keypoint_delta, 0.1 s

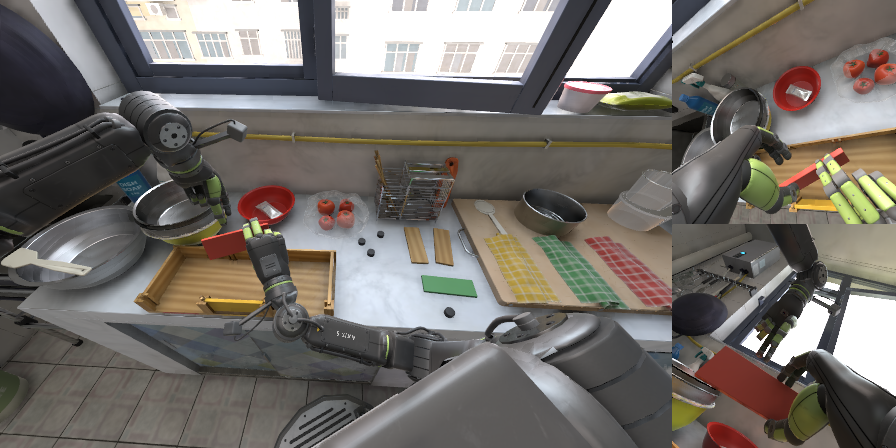R -194 406 361, -40 32 86, -13 -95 29, 51, tips 15 8 124, 24 74 125, 6 74 125, -10 43 56, -22 42 51. L -254 343 369, 12 95 -29, 36 -31 -88, 33, tips 15 -23 124, 24 -71 125, 6 -71 125, -10 -40 66, -21 -39 60. Base. Head -25 45. Camera 612, 0 71 71, 100 0 0

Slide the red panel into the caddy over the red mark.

R500500500498486504502514496t501512499i499495499m500495499r500500500l500500500 L503511500500498494497502502t500500500i500499500r500500500l501500499 B500500500
